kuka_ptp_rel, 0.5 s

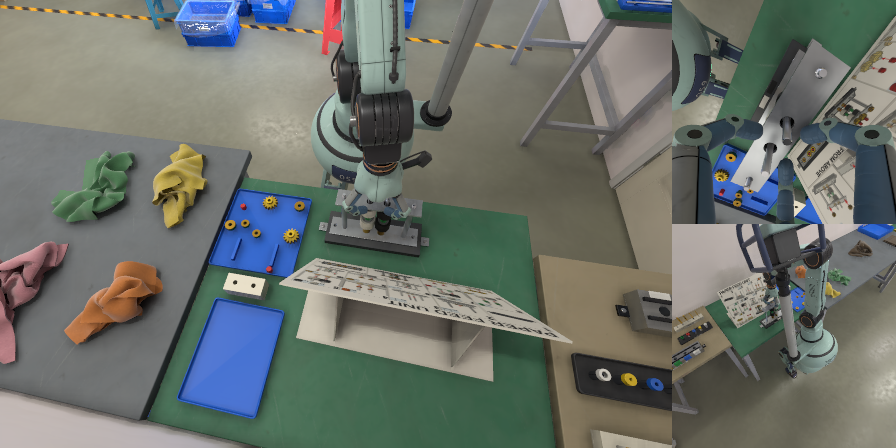R joints -14 -10 132 1 49 13, 267 79 916, -5 5 -100, 100 0 -5, 45, tips 0 -33 133, 24 14 131, -25 17 133. Torso joints 155. Base. Camera 626 71 1484, -47 -11 -88, -18 98 -3

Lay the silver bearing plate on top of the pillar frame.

PTP_REL {A1 -0.07, A2 -0.66, A3 -0.45, A4 -0.03, A5 1.11, A6 0.09}
GRIP(52.4)
SET_thumb({thumb_x 0.0, thumb_y -9.5, thumb_z 8.5})
SET_index({index_x 6.4, index_y 3.3, index_z 7.2})
SET_middle({middle_x -6.5, middle_y 7.3, middle_z 7.5})
